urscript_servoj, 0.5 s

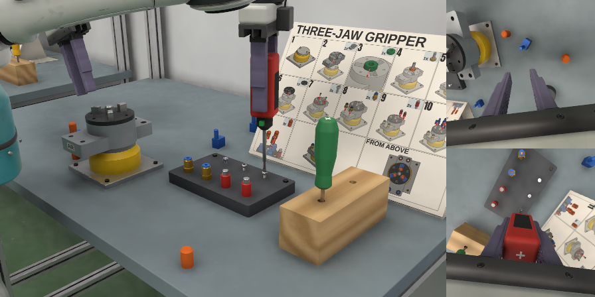R joints 99 29 -91 79 98 -95 102, 532 -158 169, 0 0 -100, 78 62 0, 42. L joints 79 88 -76 131 103 -76 56, 336 277 128, 9 -33 -94, -24 91 -34, 36. Torso joints 381. Base. Camera 53 -853 414, 46 81 -37, 86 -50 -3
servoj([1.7330, 0.5094, -1.5948, 1.3836, 1.7025, -1.6547, 1.7760]) # right
rq_move(172) # right
servoj([1.3865, 1.5422, -1.3253, 2.2836, 1.8006, -1.3252, 0.9760]) # left
rq_move(183) # left
set_torso([0.381])
set_base([0.000, 0.000, 0.0000])

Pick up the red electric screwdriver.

servoj([1.7372, 0.5089, -1.5916, 1.3829, 1.7042, -1.6601, 1.7765]) # right
rq_move(192) # right
servoj([1.3864, 1.5437, -1.3254, 2.2848, 1.8004, -1.3244, 0.9756]) # left
set_base([0.000, 0.000, 0.0001])
